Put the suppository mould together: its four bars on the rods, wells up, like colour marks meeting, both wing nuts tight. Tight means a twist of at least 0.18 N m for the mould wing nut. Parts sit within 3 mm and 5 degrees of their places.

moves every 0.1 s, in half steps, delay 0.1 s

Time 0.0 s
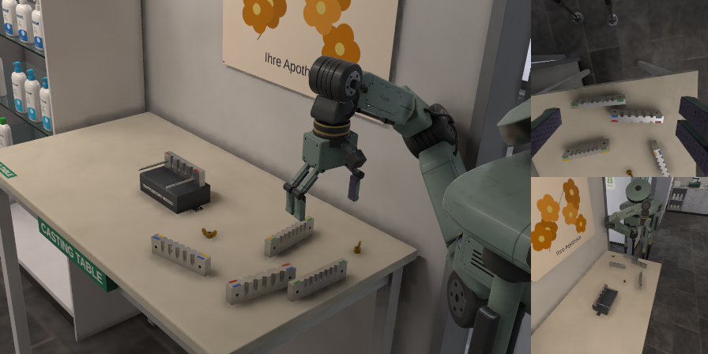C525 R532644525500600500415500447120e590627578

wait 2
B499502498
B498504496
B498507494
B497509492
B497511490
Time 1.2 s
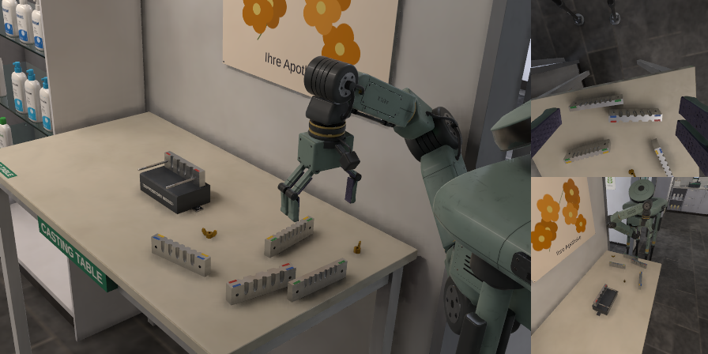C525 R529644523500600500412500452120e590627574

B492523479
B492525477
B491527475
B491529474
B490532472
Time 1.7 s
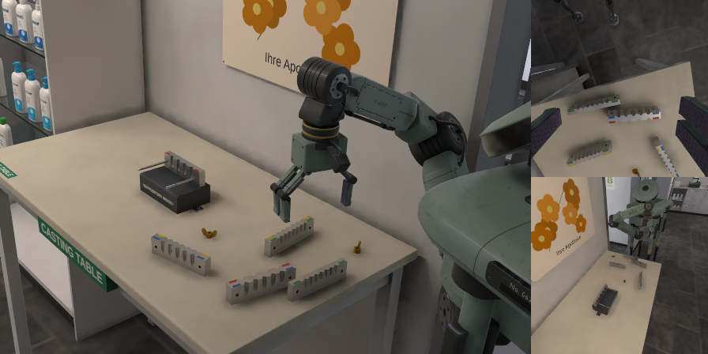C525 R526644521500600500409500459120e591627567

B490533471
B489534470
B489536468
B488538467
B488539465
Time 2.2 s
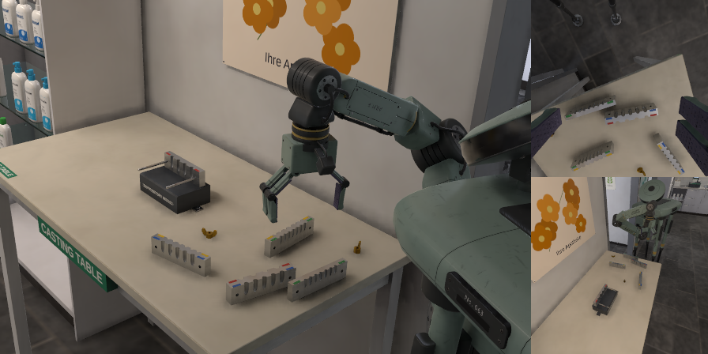C525 R521644519500600500405500470120e591627558

B488540465
B487542463
B487543462
B486544460
B486544461
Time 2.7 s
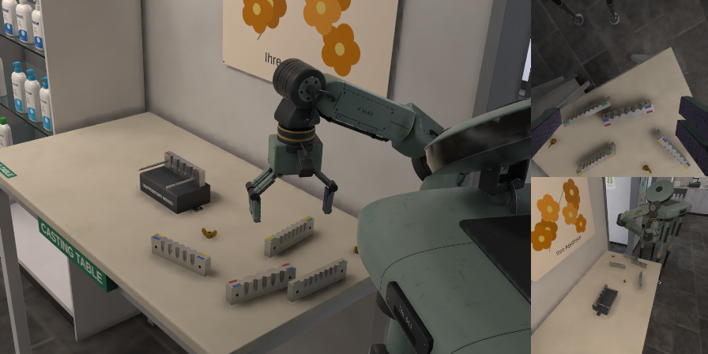C525 R515644517500600500402500482120e589627546

B486546460
B486547459
B486548458
B485548457
B486547458
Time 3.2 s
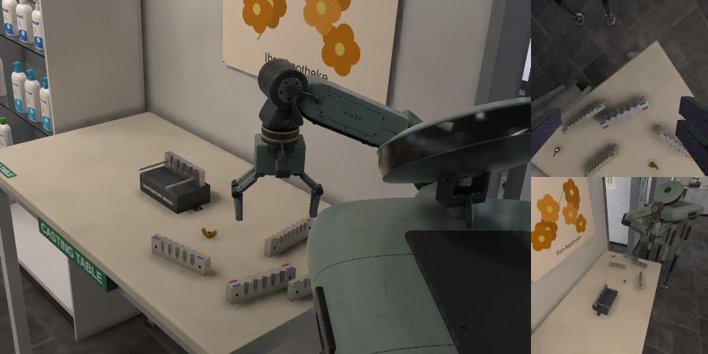C525 R508644516500600500400500497120e586627534

B486548457
B485550456
B485550457
B485549457
B485549456
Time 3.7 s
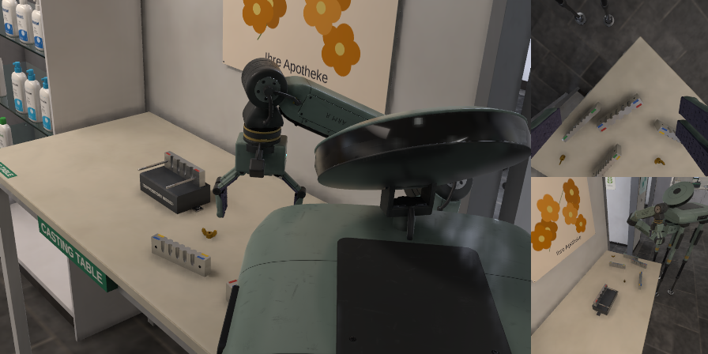C525 R500644516500600500401500513120e580627522

B485549456
B485550455
B485549457
B485549458
B486548458
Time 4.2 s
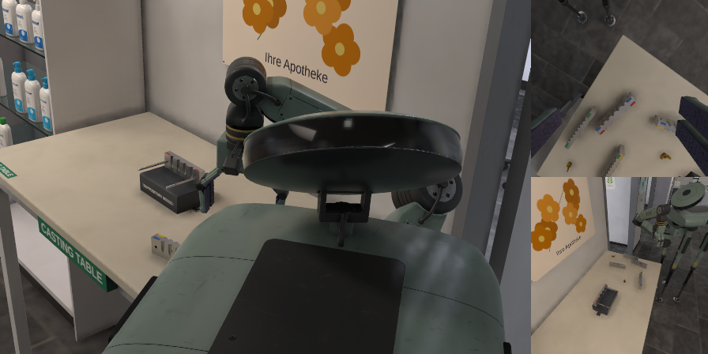C525 R493644517500600500404500528120e573627510

B486547458
B486546459
B486547459
B486546460
B486545460
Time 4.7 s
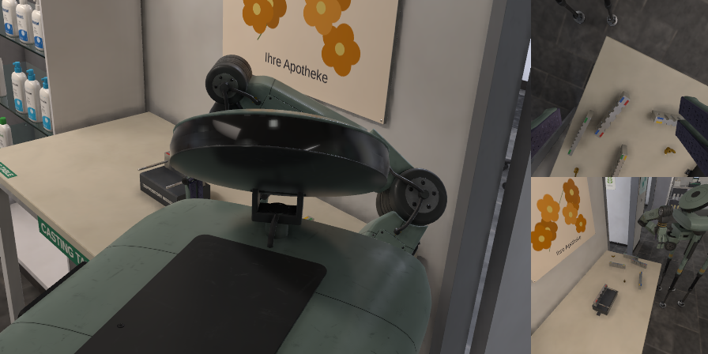C525 R486644519500600500409500542120e564627501

B487543462
B487542462
B488540464
B488539465
B488538467
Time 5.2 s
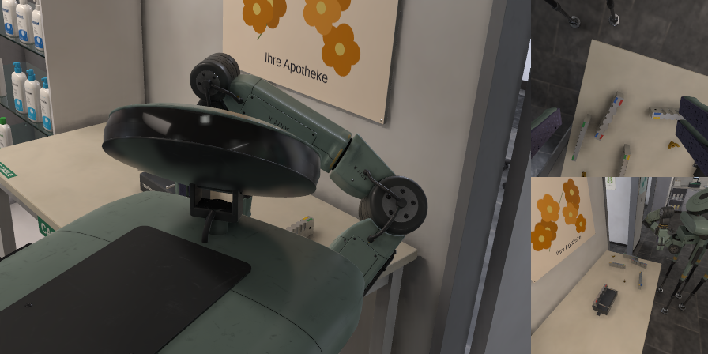C525 R481644522500600500416500554120e555627493

B488536468
B489535469
B490534470
B490532471
B490530474
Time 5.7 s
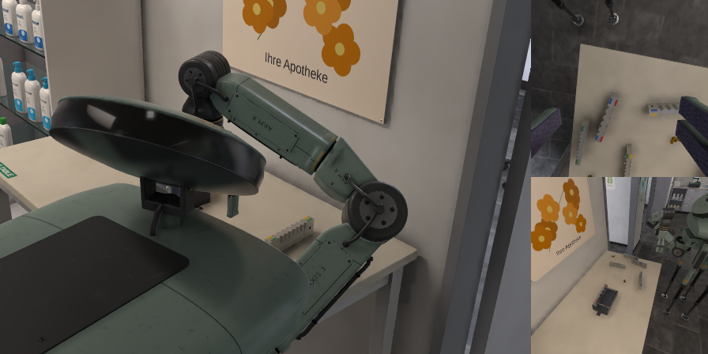C525 R476644525500600500423500563120e546627488

B491528475
B492527476
B492524478
B492522480
B493520482
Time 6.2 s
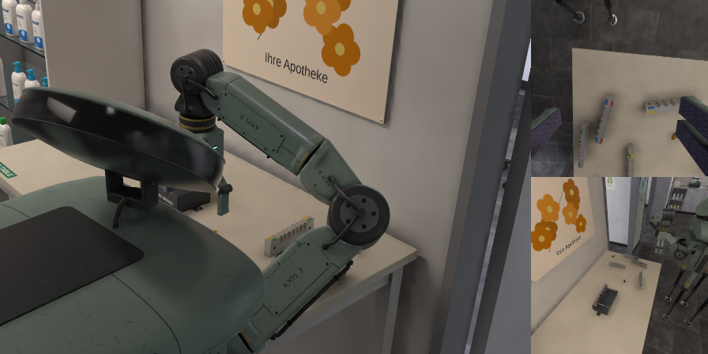C525 R473644528500600500428500570120e539627484

B494518484
B495516486
B495515487
B496512489
B497510492
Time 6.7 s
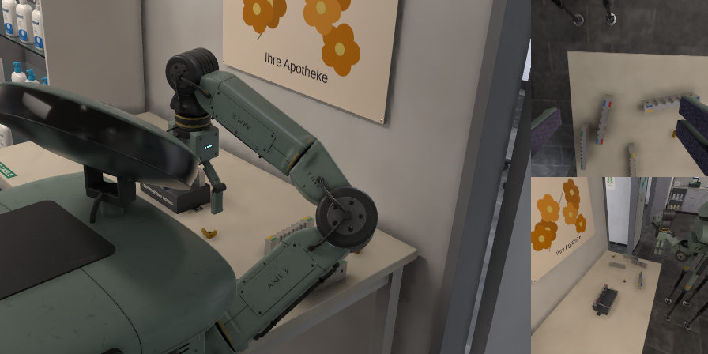C525 R471644529500600500432500573120e535627482

B498507493
B498505495
B499503497
B500502499
B500505500
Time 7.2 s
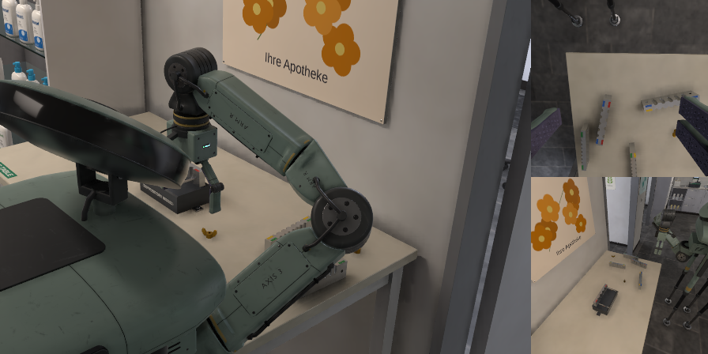C525 R470644530500600500434500575120e533627482

B500510501
B500517500
B500523500
B501529500
B501533500
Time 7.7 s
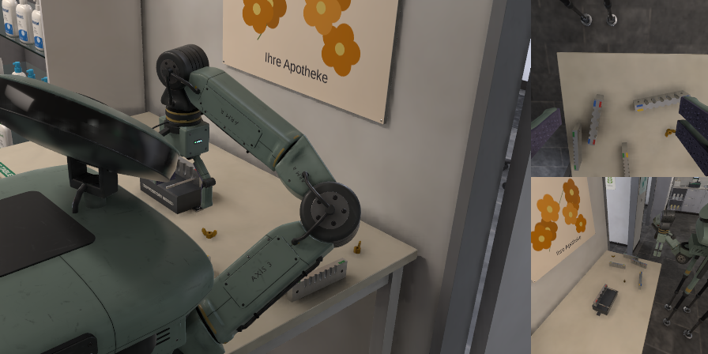C525 R466644536500600500434500575120e529627486

B501537500
B501540500
B501542500
B501544500
B501543500
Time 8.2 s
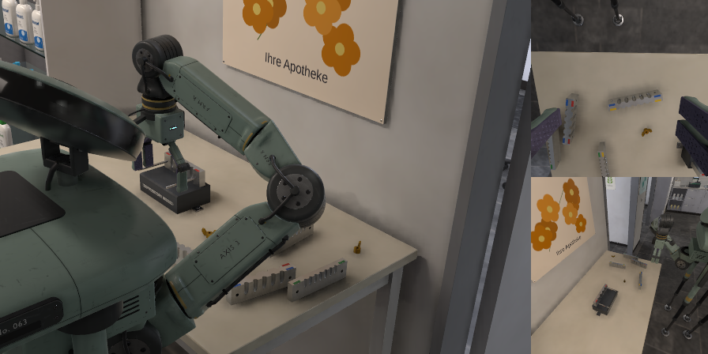C525 R452644551500600500434500575120e516627501

B501543500
B501541500
B500539500
B500535500
B500530500
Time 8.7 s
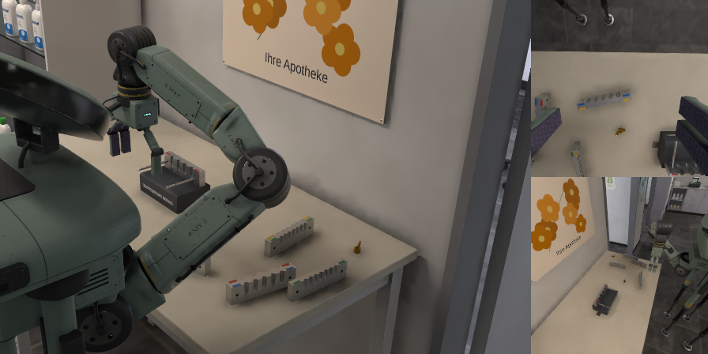C525 R439644567500600500434500575120e502627518

B501525500
B501519500
B501514500
B500507500
hold
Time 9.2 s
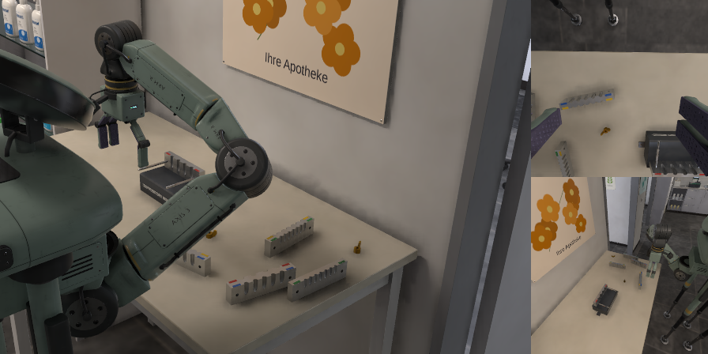C525 R432644575500600500434500575120e494627527

hold
hold
hold
hold
R504502498500500500460
R518510491500502500460
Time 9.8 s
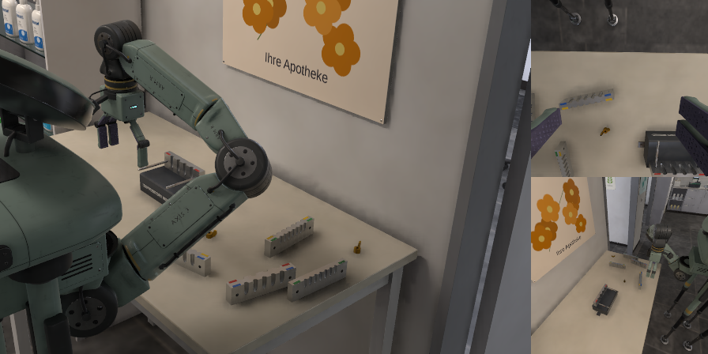C525 R432644575500600500434500575120e494627527

R536522482500502500460
R559534471500504500460e539534448
R578546464500506500460e547540423
R594554456500508500460e549550405
R599558452500508500460e541550393
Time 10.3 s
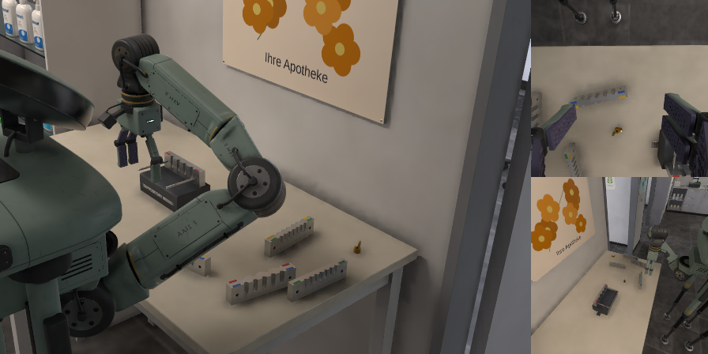C525 R443651570500600500436500577091e502634517

R600558449500508500466e522530367
R601560446497508499500e498504345
R601560448499506498500e481500349
R602560450499506498500e479512370
R599558452500508500500e473514386
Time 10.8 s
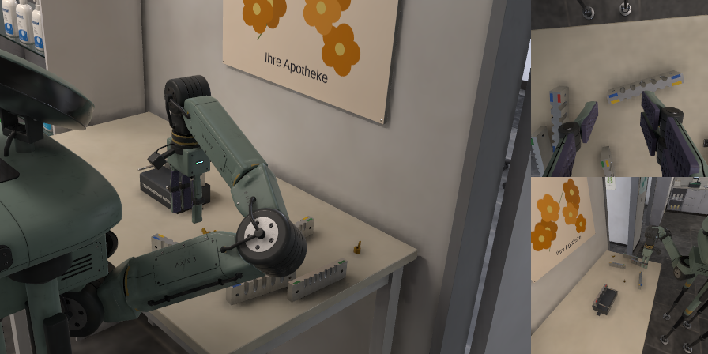C525 R466665558500600500441500581050e506641482

R598558450500508500500e477526402
R589552454500508500500e475520421
R581548460499506498500e475514435
R562534472501504497500e482510458
R544524481501504497500
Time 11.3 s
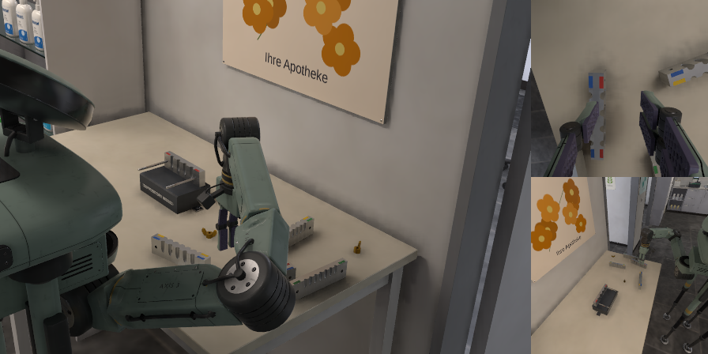C525 R492681545499600500446499584048e499646459

R522512491
R507504496
hold
hold
R516508505
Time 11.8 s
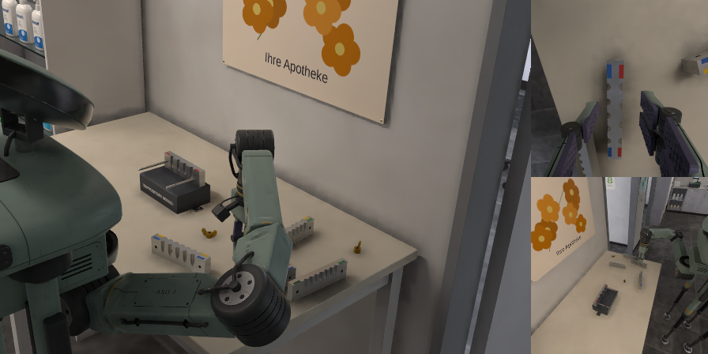C525 R498684542500600500448500585048e498648455

R530520512500502500500
R529542510
R519556506500502500488
R509552500
R504538498
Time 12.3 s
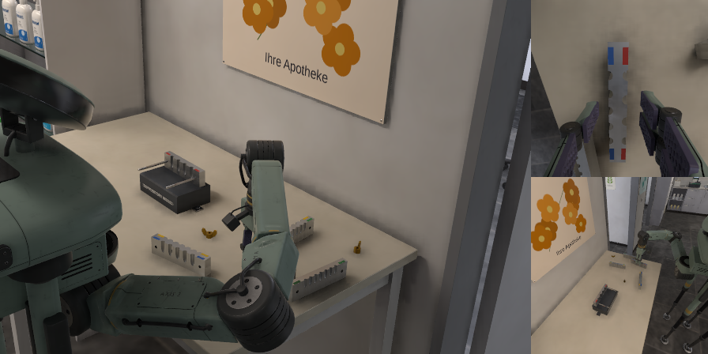C525 R504692544499600500449500586047e500653456

R499520498
R500508500
hold
R500500500500500500494
hold
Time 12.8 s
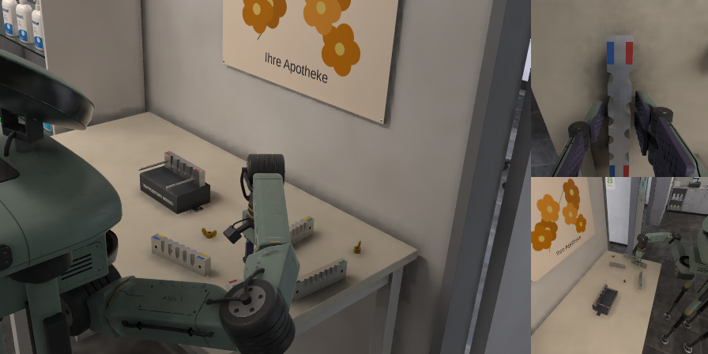C525 R504697544500600500449500586036e501655455

hold
hold
R500500500500500500470
hold
hold
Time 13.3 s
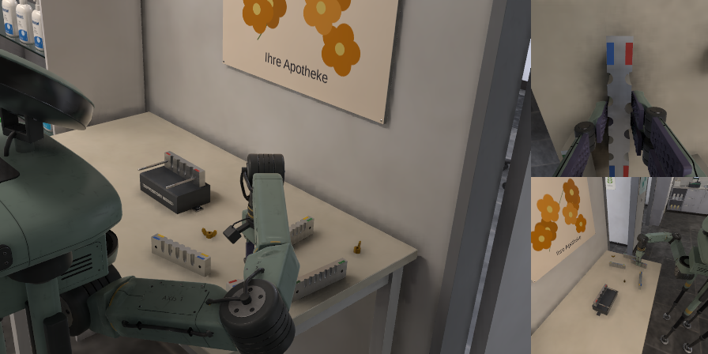C525 R504697544500600500449500586023e501655455

hold
hold
hold
R500498500
R502484499
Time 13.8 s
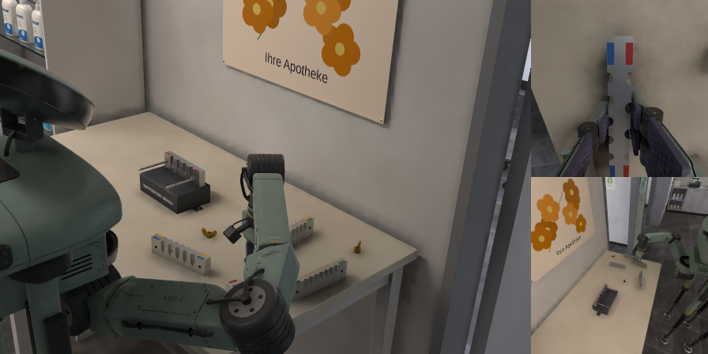C525 R504697544500600500449500586022e501655455

R502466499
R503446501
R501434502
R500440500
R498458501e494474505
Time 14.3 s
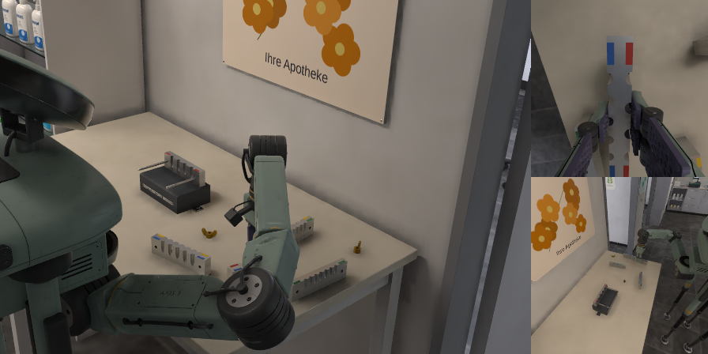C525 R504686544500600500449500586022e500651457

R498478501
hold
hold
R487498515
R469496533
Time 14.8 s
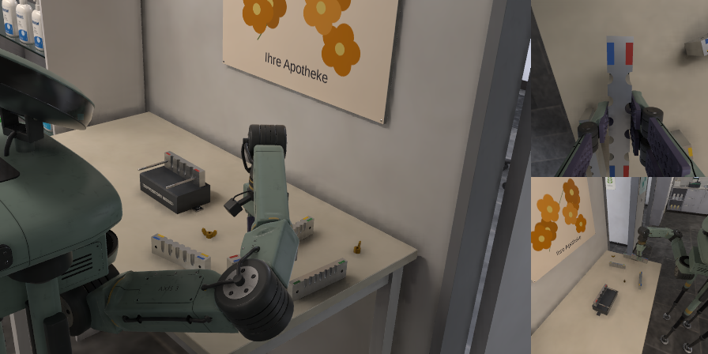C525 R504682544500600500449500586022e499648457

R449492556
R435490572
R422490585500506500500e509452582
R413490591500514500500e506450595
R413490591502524499500e514476607
